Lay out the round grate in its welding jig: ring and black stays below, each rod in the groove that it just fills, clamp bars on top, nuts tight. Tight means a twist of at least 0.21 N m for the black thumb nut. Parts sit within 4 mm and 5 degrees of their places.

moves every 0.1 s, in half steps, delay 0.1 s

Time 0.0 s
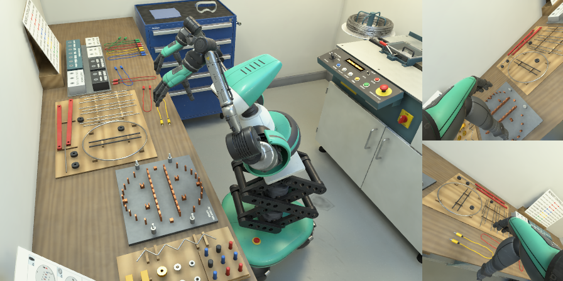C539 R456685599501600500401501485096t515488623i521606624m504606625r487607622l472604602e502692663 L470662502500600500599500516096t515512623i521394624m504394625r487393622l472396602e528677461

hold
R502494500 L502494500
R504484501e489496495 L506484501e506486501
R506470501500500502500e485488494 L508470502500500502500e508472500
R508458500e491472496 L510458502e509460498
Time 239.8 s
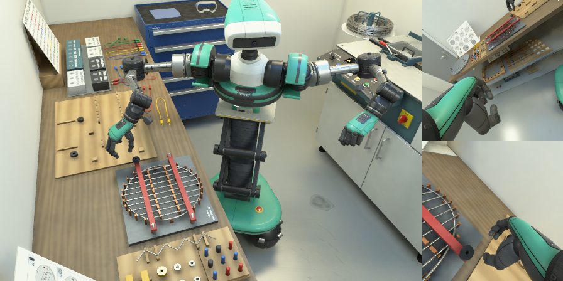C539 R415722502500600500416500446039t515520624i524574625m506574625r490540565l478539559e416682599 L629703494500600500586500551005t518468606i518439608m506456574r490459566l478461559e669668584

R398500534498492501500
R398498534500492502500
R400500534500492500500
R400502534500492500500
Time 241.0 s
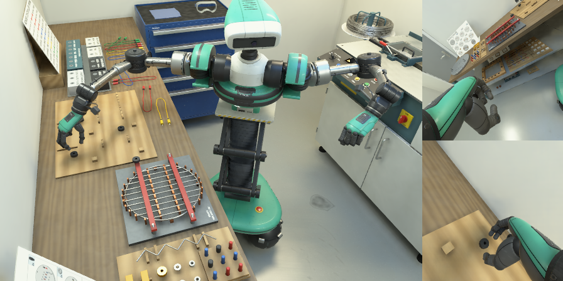C539 R364728519500600500424500435039t515520624i524574625m506574625r490540566l478539560e416681614 L629703494500600500586500551005t518468606i518439608m506456574r490459566l478461559e669668584

R496502501
hold
hold
hold
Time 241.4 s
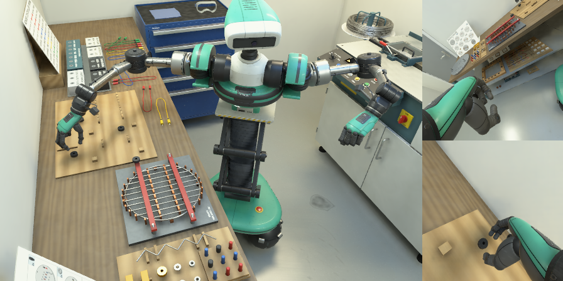C539 R363728519500600499424500435039t515520624i524574625m506574625r490540566l478539560e416681614 L629703494500600500586500551005t518468606i518439608m506456574r490459566l478461559e669668584

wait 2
R498512491
R497526485
R497536485
R498538491
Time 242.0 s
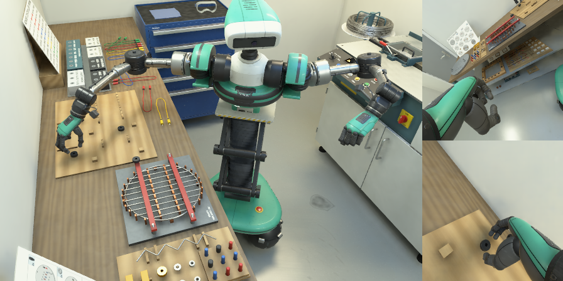C539 R362733517500600500424500435039t515520624i524574625m506574625r490540566l478539560e416682611 L629703494500600500586500551005t518468606i518439608m506456574r490459566l478461559e669668584

R499530498
R500518500
R500510500
R500506500
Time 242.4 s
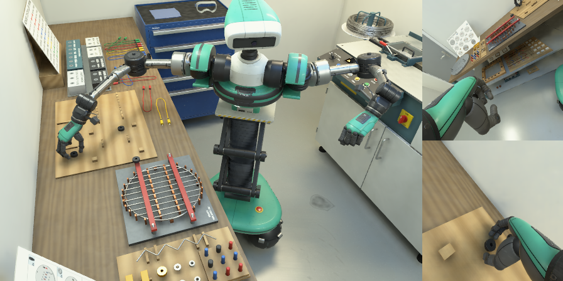C539 R362738517500600499424500435039t515520624i524574625m506574625r490540566l478539560e416682611 L629703494500600500586500551005t518468606i518439608m506456574r490459566l478461559e669668584

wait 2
R500500500t500503500i500499500m500498500
Rt500505500i500496500m500496500
hold
Rt500504500m500496500
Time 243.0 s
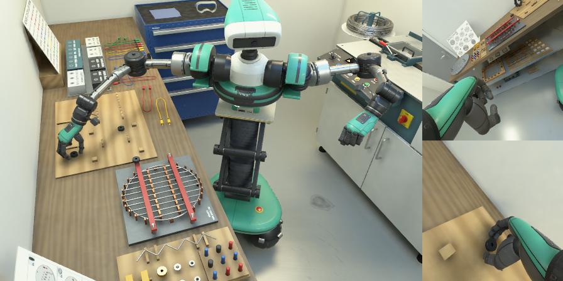C539 R362738517500600499424500435034t515523624i524572625m506571625r490540566l478539560e416683610 L629703494500600500586500551005t518468606i518439608m506456574r490459566l478461559e669668584

Rt500504500i500497500m500496500
Ri500497500m500496500
Rt500504500m500496500
Rt500504500i500497500m500496500
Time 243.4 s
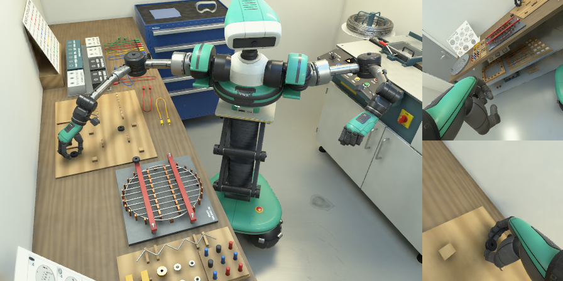C539 R362738517500600499424500435026t515527624i524568625m506567625r490540566l478539560e416683610 L629703494500600500586500551005t518468606i518439608m506456574r490459566l478461559e669668584

Rt499499500i500497501m500501500
Ri500497501
Ri500496501
Ri500494500
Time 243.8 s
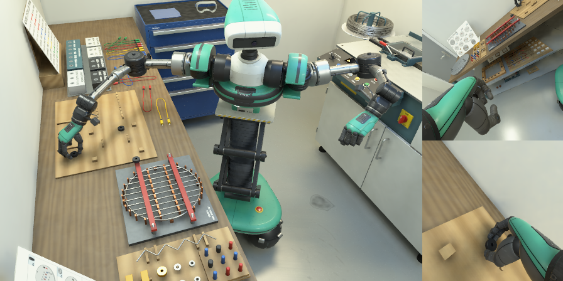C539 R362738517500600499424500435025t515526625i524565626m506567625r490540566l478539560e416683610 L629703494500600500586500551005t518468606i518439608m506456574r490459566l478461559e669668584

Ri500493499
hold
Rt501507499i500497499m500498500
Rt501510498i499498499m500497499r500500497l501500497
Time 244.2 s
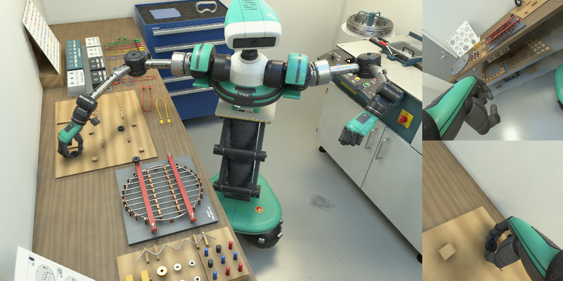C539 R362738517500600499424500435024t514525625i524560626m506568625r490540566l478539560e416683610 L629703494500600500586500551005t518468606i518439608m506456574r490459566l478461559e669668584

hold
Ri499495498m500497499r500500497
Rt501509498i499493498r500500497l501501497
Rt501510498m500496499
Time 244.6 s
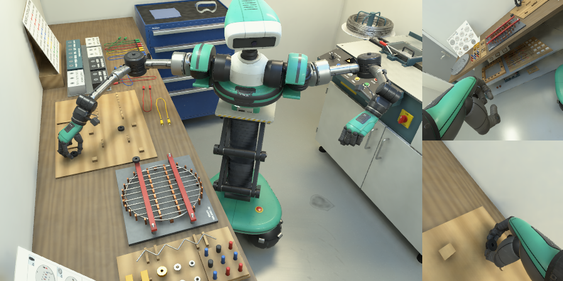C539 R362738517500600499424500435021t515528624i524562626m506567625r490540563l479539557e416683610 L629703494500600500586500551005t518468606i518439608m506456574r490459566l478461559e669668584

Rr500500497
R500496500r500500497l500500498
R500484502l500500498
R502466500
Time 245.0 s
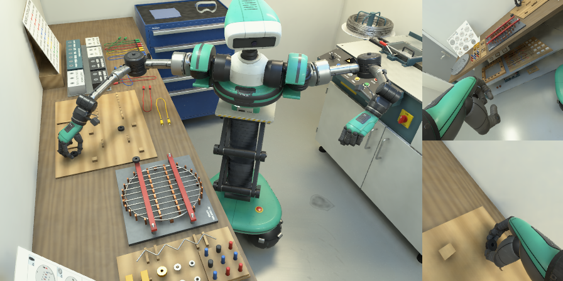C539 R362738517500600499424500435021t515528624i524561626m506566625r490540560l479540554e416683610 L629703494500600500586500551005t518468606i518439608m506456574r490459566l478461559e669668584

R510438500500504500500r500501498l500501498
R523420499502510500500
R554430496502514500500t502511497i499493498m500496499
R586456493500516498500t502512497i498492498m500495499r499501499l500501499
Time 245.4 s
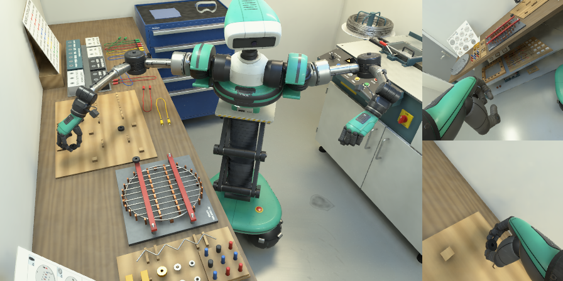C539 R364727517500600500422500438021t515528624i524561626m506566625r490541557l479541552e416681611 L629703494500600500586500551005t518468606i518439608m506456574r490459566l478461559e669668584

R603480491500516498500t502514496i498491497m500494498
R607494490500516500500r500501499
R609500490500516500500r500501499
R609500490500516498500
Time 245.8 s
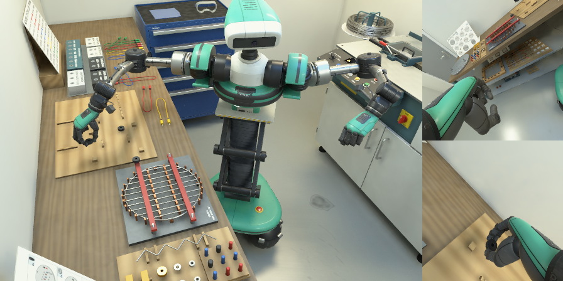C539 R387720515499600499414499449020t515528624i524561626m507566625r490542556l478542551e416680613 L629703494500600500586500551005t518468606i518439608m506456574r490459566l478461559e669668584

R611502491502516499500
R611502491502516499500e495504460
R611502489502516499500e497500452
R611500489500516498500
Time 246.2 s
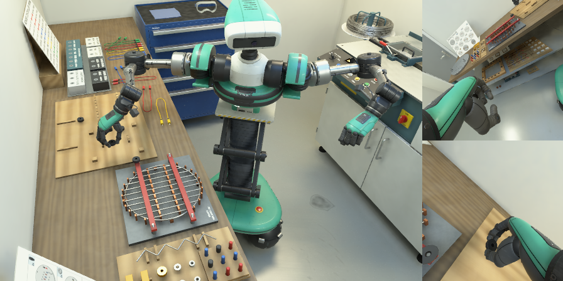C539 R408721513499600499409499458020t515528624i524561626m507565625r490542556l478542551e416681608 L629703494500600500586500551005t518468606i518439608m506456574r490459566l478461559e669668584

R611502491500516498500
R611504491502516499500
R611504491502516499500
R611504491502516499500
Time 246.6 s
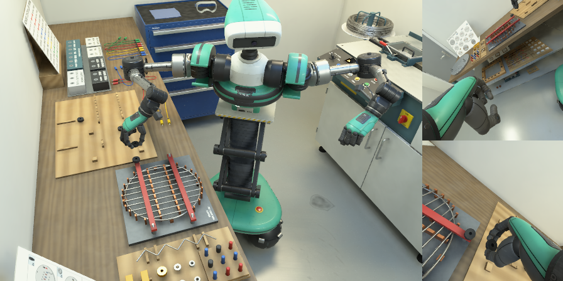C539 R431720511499600499405499470020t515528624i524561626m507565625r490542556l478542551e416682595 L629703494500600500586500551005t518468606i518439608m506456574r490459566l478461559e669668584

R607506490500514498500e524488413
R597510490500512498500e526460424
R571510494502510499500e524456442
R548508497502508499500e520470459
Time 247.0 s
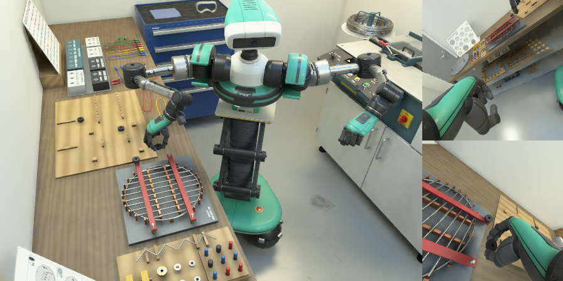C539 R455722509500600499402499481020t515528624i524561626m507565625r490542556l478542551e422677575 L629703494500600500586500551005t518468606i518439608m506456574r490459566l478461559e669668584

R531508499e512486476
R518504500500502500500t501510498i499494499m499497499r500501500e508492485
R510502500e504492493
R508500500i499494498e503492495
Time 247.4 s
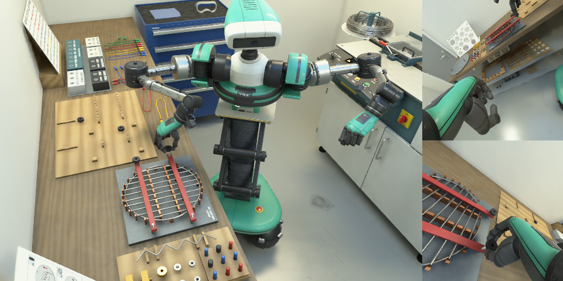C539 R461723509499600500401499484020t515528624i524561626m506566625r490543556l478542551e424675571 L629703494500600500586500551005t518468606i518439608m506456574r490459566l478461559e669668584

R504500499500500498500e500494500
hold
hold
hold
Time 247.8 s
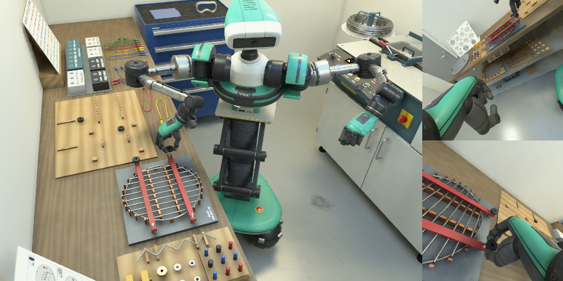C539 R462723509500600500401500484021t515528624i524561626m506566625r490543556l478542551e424674571 L629703494500600500586500551005t518468606i518439608m506456574r490459566l478461559e669668584

hold
R500500500
R500504498
R499508496e503496497
R497508495e502490499
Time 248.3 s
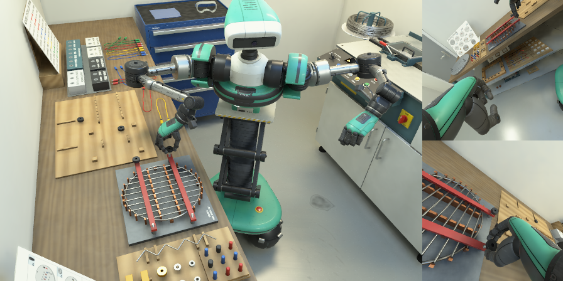C539 R461724508500600500401500484021t515528624i524561626m506566625r490543556l478542551e425674570 L629703494500600500586500551005t518468606i518439608m506456574r490459566l478461559e669668584

R499508498e502492499
R500508500e500490502
R500510500e500490502
R500510500e502492499
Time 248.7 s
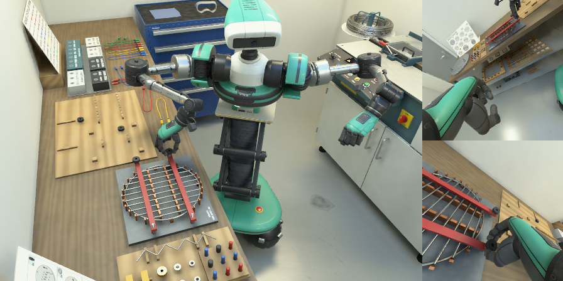C539 R461726508500600500401500484021t515528624i524561626m506566625r490543556l478542551e425672571 L629703494500600500586500551005t518468606i518439608m506456574r490459566l478461559e669668584

R500510500e502492499
R500510500e502492499
Re502496499
R500504502t501512497
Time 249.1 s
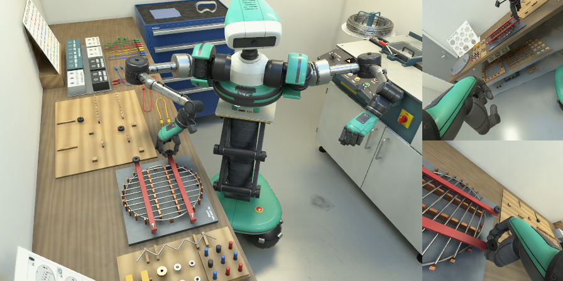C539 R461728508500600500401500484020t515528624i524560625m506565625r490543556l478542551e425670570 L629703494500600500586500551005t518468606i518439608m506456574r490459566l478461559e669668584

R498500500t501514496i499493498m500495498
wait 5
R500500502t501508498i499496499m500498499
Rt500501500i500499500m500499500
Rt500499500i500501500m500501500
Rt500498500i500502500m500502500
Rt500498500i500502500m500503500
Rt500498500i500503500m500503500
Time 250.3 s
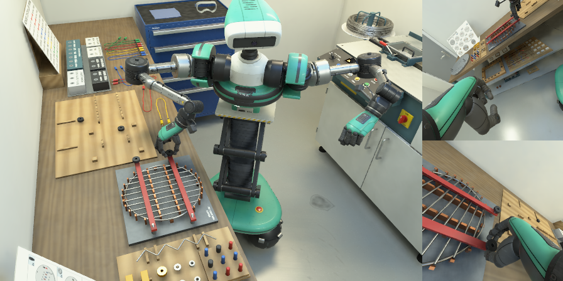C539 R461728508500600500401500484024t515525625i524562626m506567625r490543556l478542551e425670570 L629703494500600500586500551005t518468606i518439608m506456574r490459566l478461559e669668584

R500500500t500494500i500511500m500507501r500499502l500499501
Rt500495500r500498506l501498505
Rt500497500m500503501r500499504l500499504
Rr500497504l500499503
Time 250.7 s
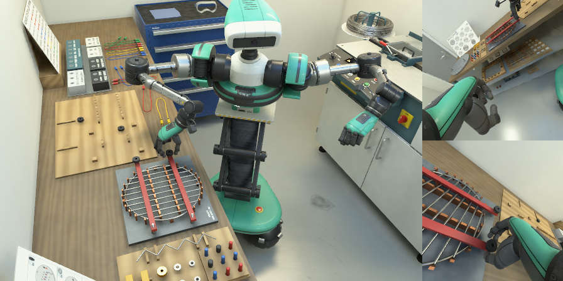C539 R461728508500600500401500484036t515521625i524571626m506573625r490542558l478541552e425670570 L629703494500600500586500551005t518468606i518439608m506456574r490459566l478461559e669668584

Rr500498504l500500502
hold
R498492501t500499500i499501500m501501500
R497478503500496500500r500500502l500500502e500476508
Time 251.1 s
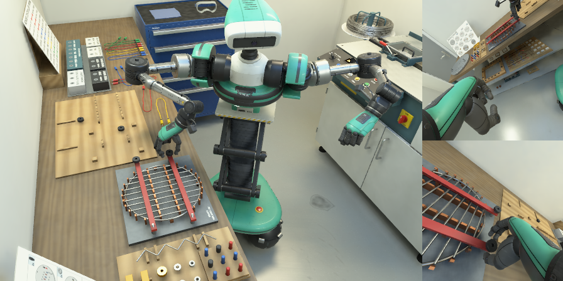C539 R461728508500600500401500484038t515520625i524573626m506573626r490539564l478540556e425670570 L629703494500600500586500551005t518468606i518439608m506456574r490459566l478461559e669668584

R480470514500492500500e491474529
R449474533500488500500r500501501e468496568
R424484552500486500500r500501501l500500501e459516606
R412492560500484500500
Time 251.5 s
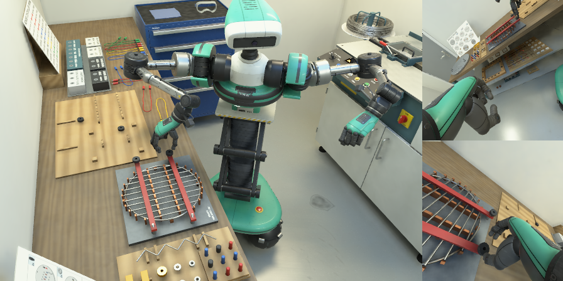C539 R456723511500600500402500479039t515520624i523574626m507574626r490540566l478540558e422668578 L630703494500600500586500551005t518468606i518439608m506456574r490459566l478461559e669668584

R410496561500484500500l501500501
R410500561500484502500
R410500561500484502500
R410500561500484502500l500499501
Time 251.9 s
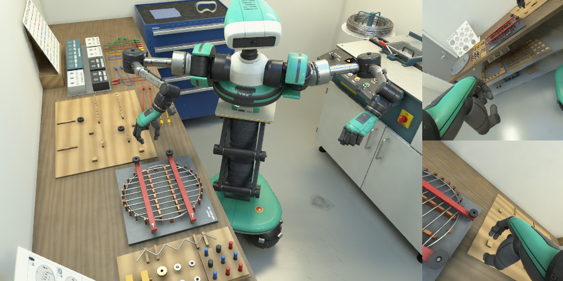C539 R437722524501600500406500467039t515520624i523574626m507574626r490540566l479540559e416676605 L629703494500600500586500551005t518468606i518439608m506456574r490459566l478461559e669668584

R410500561500484502500
R410500561500484500500
R410500561502484500500
R410500561501484502500e544542578
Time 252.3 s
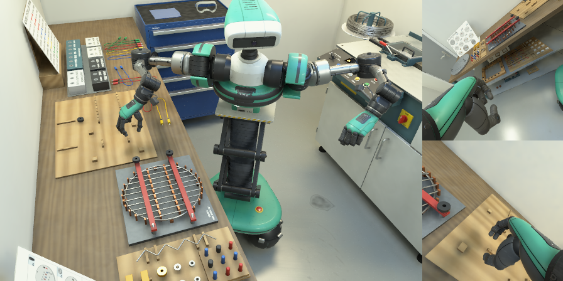C539 R415722539501600500411501454040t515520624i523574626m507574626r490540566l479539560e423689636 L629703494500600500586500551005t518468606i518439608m506456574r490459566l478461559e669668584

R410500561500484502500e544540566
R410500561500484500500e542532559
R410502561500484500500e535522543
R410498561500484502500e531516536
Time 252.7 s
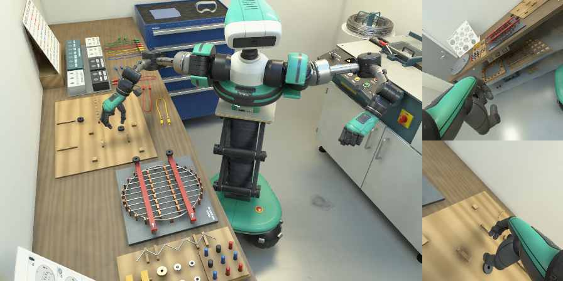C539 R396722552501600500417501444040t515520624i523574626m507574626r490540566l479539560e431696648 L629703494500600500586500551005t518468606i518439608m506456574r490459566l478461559e669668584

R410500561500484502500e523514524
R410500561500482502500e515510514
R410500561500482502500e508504508
R410502561500484500500e502506500
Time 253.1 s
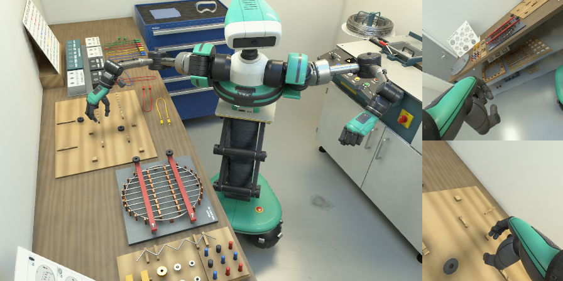C539 R379722563500600500424500435040t515520624i523574626m507574626r490540566l479539560e435698651 L629703494500600500586500551005t518468606i518439608m506456574r490459566l478461559e669668584

R414508560500486500500e496506493
R420514553500486502500e492502490
R432520546501486502500e489498487
R452520532501490502500
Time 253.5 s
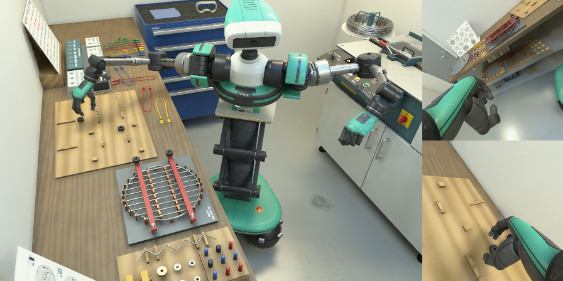C539 R358724577501600499433500426040t515520624i523574626m507574626r490540566l479539560e433698649 L629703494500600500586500551005t518468606i518439608m506456574r490459566l478461559e669668584

R468516521500494502500
R481510512
R488506507
R495504505
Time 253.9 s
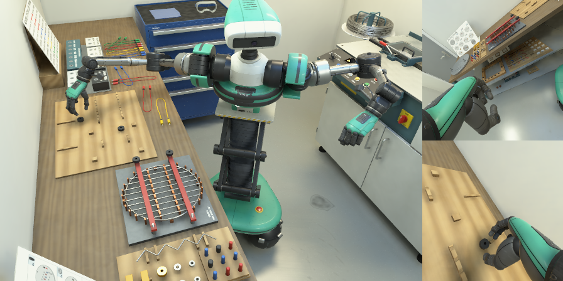C539 R352727581500600499436500423040t515520624i523574626m507574626r490540566l479539560e432698648 L629703494500600500586500551005t518468606i518439608m506456574r490459566l478461559e669668584

R497504503
hold
R500500500500498500500
hold
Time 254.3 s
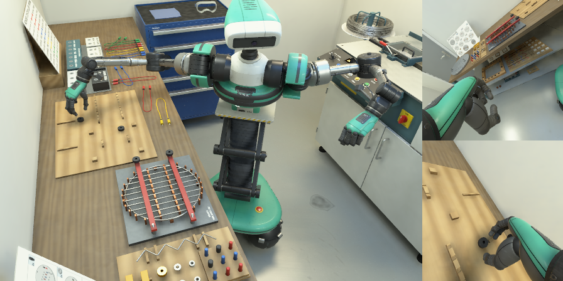C539 R351728582500600500436500423040t515520624i523574626m507574626r490540566l479539560e432698648 L629703494500600500586500551005t518468606i518439608m506456574r490459566l478461559e669668584

hold
hold
R498512489
R496524481
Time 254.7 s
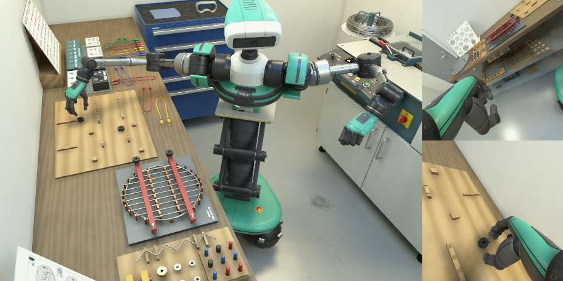C539 R351728581500600499437499423040t515520624i523574626m507574626r490540566l479539560e432698648 L629703494500600500586500551005t518468606i518439608m506456574r490459566l478461559e669668584

R496534483
R496538491
R499530496
R500518500
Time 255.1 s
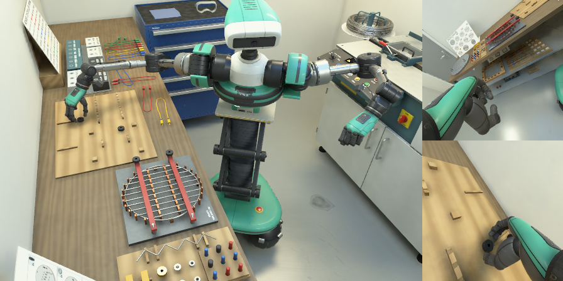C539 R350736578500600500437500423040t515520624i523574626m507574626r490540566l479539560e431699647 L629703494500600500586500551005t518468606i518439608m506456574r490459566l478461559e669668584

R500512500
R500508500
hold
hold
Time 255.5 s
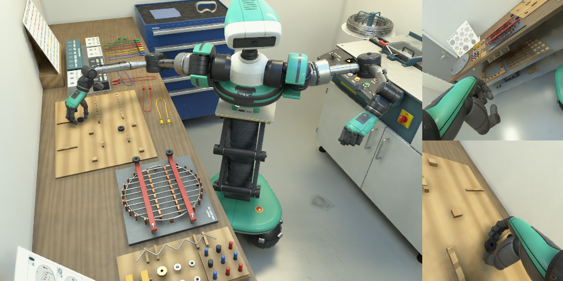C539 R350738578500600500437500423040t515519624i523574626m507574626r490540566l479539560e431699647 L629703494500600500586500551005t518468606i518439608m506456574r490459566l478461559e669668584

Rt501503500i500496500m500496500
Rt501505500i500494500m500494500
Rt500505500i500494500m500494500
Rt500505500i500493500m500494500
Rt500505500i500494500m500494500
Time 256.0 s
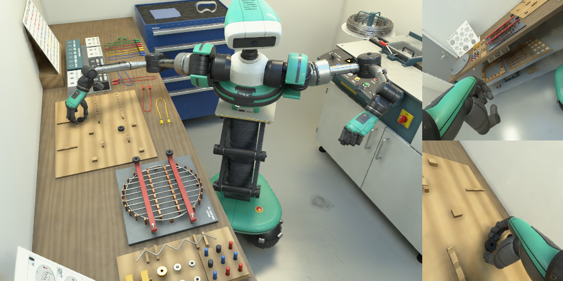C539 R350738578500600500437500423030t515524625i523569626m507568626r490540566l479539560e432699647 L629703494500600500586500551005t518468606i518439608m506456574r490459566l478461559e669668584

Rt500505500i500493500m500494500
Rt500501500i500493500m500498500
Rt500502499i500498499m500497499
Rt500508498i500497498m499495498r500500499l500500499
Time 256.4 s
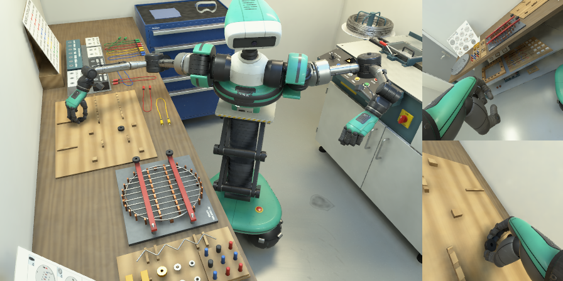C539 R350738578500600499437500423023t515525625i524563626m507564626r490540566l479539560e432699647 L629703494500600500586500551005t518468606i518439608m506456574r490459566l478461559e669668584

Rt501514497i499496498m499494497r500500497l501500497
hold
Rr500500497
Ri499495499m500494498r500500497l501501497
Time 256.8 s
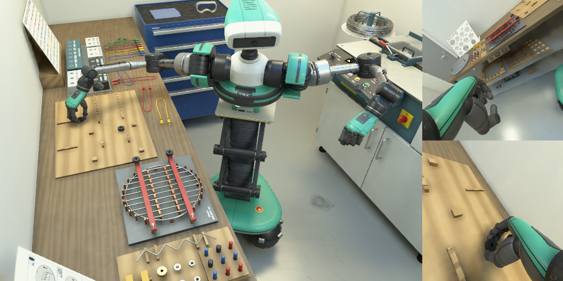C539 R350738578500600500437500423022t515526625i523563625m506564626r490540564l479539557e432699647 L629703494500600500586500551005t518468606i518439608m506456574r490459566l478461559e669668584

Rr500500497
Rt501512497i499494498r500500497
R500498500r500500497l500500498
R500484500t501513497l500500498
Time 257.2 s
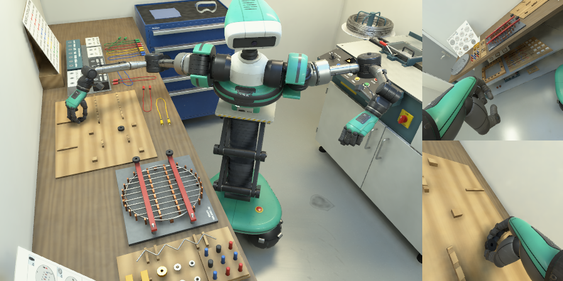C539 R350738578500600500437500423021t515527625i523562625m506564626r490540561l480540555e432699647 L629703494500600500586500551005t518468606i518439608m506456574r490459566l478461559e669668584

R502464499m500493497r500501497l500500498e497496497
R508434494500502500500e493492494
R517416481l500501499e492490492
R541430458502502500500t501514496r499501499l500501499
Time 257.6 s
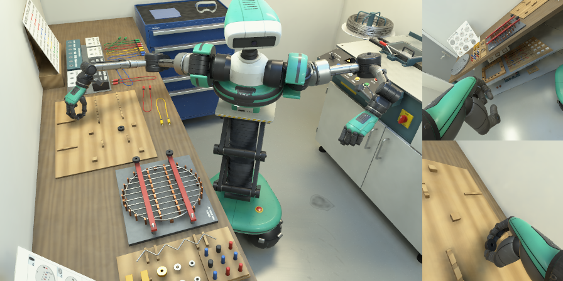C539 R351731578500600499436499423021t515527625i523562625m506564625r491541558l479540552e431698647 L629703494500600500586500551005t518468606i518439608m506456574r490459566l478461559e669668584

R560458434502504500500t501515496i499493498m500493497r499501499
R571482422l500501499
R576494419500502498500t501515496m499492497r500501499e494496492
R576498419499502498500e489496485
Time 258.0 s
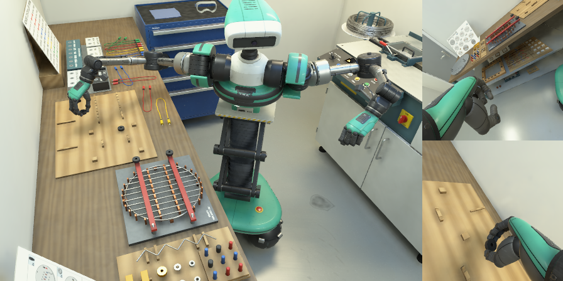C539 R362720565499600500434500425021t515527624i523562625m507564625r490542557l479541551e430695646 L629703494500600500586500551005t518468606i518439608m506456574r490459566l478461559e669668584

R576498419498504500500e486488482
R576500419e481482475
R577500417500502498500e477486466
R577498417500502498500
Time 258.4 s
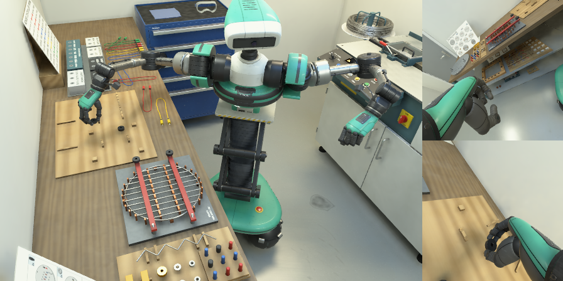C539 R379720548499600500433500426021t515527624i523562625m506564625r490542556l478542551e427693642 L629703494500600500586500551005t518468606i518439608m506456574r490459566l478461559e669668584

R576498419500502500500 L500500500
R576500419500504500500
R576500419
R576500419498502500500
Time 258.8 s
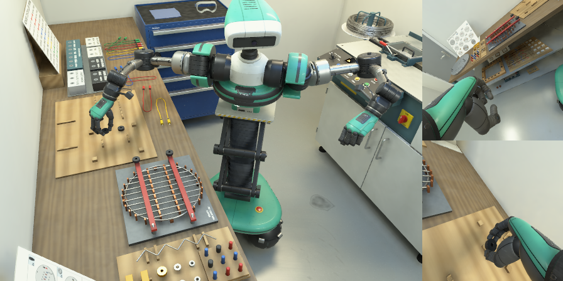C539 R397720528500600500431500428021t515527624i523562625m506564625r490542556l478542551e419686628 L629703494500600500586500551005t518468606i518439608m506456574r490459566l478461559e669668584

R576498419498502500500
R578498420500504498500
R578498420
R576500419500502500500
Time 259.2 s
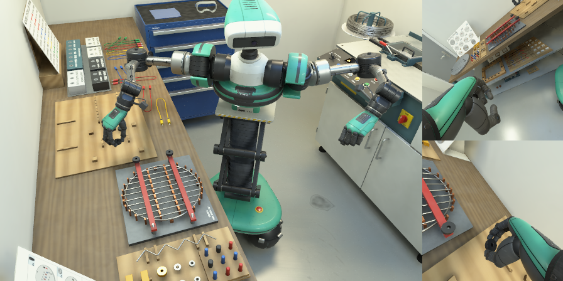C539 R414720511500600500429501429021t515527624i523562625m506564625r490542556l478542551e416678610 L629703494500600500586500551005t518468606i518439608m506456574r490459566l478461559e669668584

R576498419498502500500e502466402
R576498419498504500500e511464398
R576498419e520464398
R576498419500502500500
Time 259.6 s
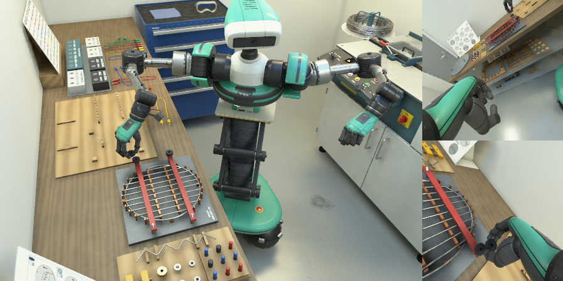C539 R430720493500600500427500431021t515527624i523562625m506564625r490542556l478542551e418671588 L629703494500600500586500551005t518468606i518439608m506456574r490459566l478461559e669668584

R576496419500502500500
R576498419498502500500
R578500420498504500500
R576500419t500515496r500501499e562484408
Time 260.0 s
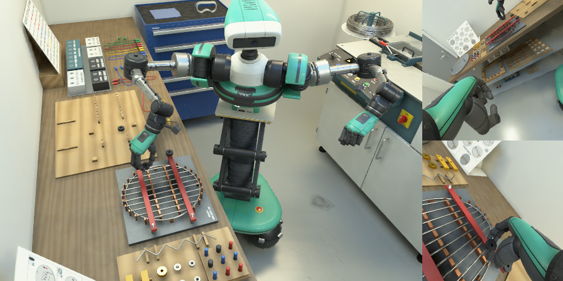C539 R445720478500600500427501432021t515527624i523562625m506564625r490542556l478542551e425668572 L629703494500600500586500551005t518468606i518439608m506456574r490459566l478461559e669668584

R576498419498502501500
R576496419498502501500
R576500421500504500500
R576500419
